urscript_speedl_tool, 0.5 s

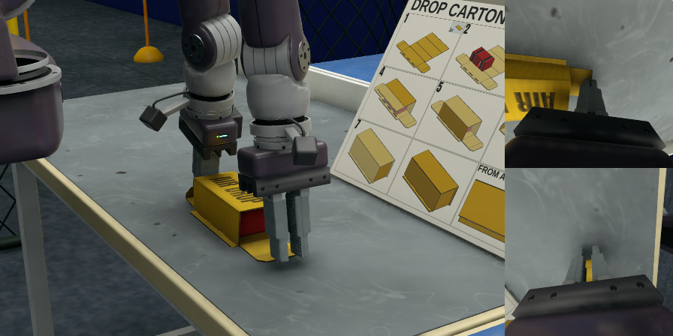R 30 394 909, 4 99 -9, -90 0 -43, 16. L -82 395 1141, -10 97 23, -42 -25 87, 1. Base. Camera 416, -1 31 95, 100 3 0

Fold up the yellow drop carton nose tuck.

speedl(in_tool([0.001, 0.000, 0.014, -0.02, 0.04, 0.00]), a=5) # right
rq_move(212) # right
speedl(in_tool([0.000, 0.000, 0.000, 0.00, 0.00, 0.00]), a=5) # left
rq_move(249) # left
set_base([0.000, 0.000, 0.000])
